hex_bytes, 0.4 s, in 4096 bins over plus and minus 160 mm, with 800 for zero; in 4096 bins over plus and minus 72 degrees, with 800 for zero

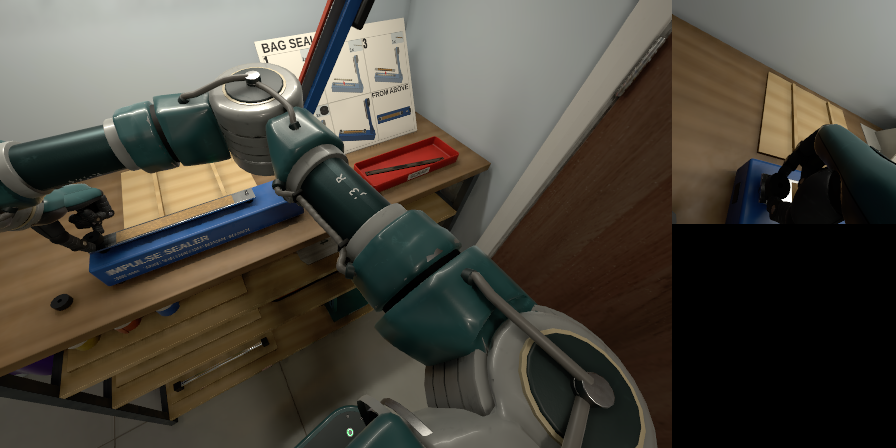R -418 373 284, -1 100 -1, -15 0 99, 10, tips 15 30 124, 15 66 125, 6 43 67, -10 40 59, -21 40 54. Base. Camera 472, 0 76 64, 100 0 0

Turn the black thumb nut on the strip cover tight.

80D7F38017F97F99BBE3B7E77668217F88A5829801800817800800800800800800800800800
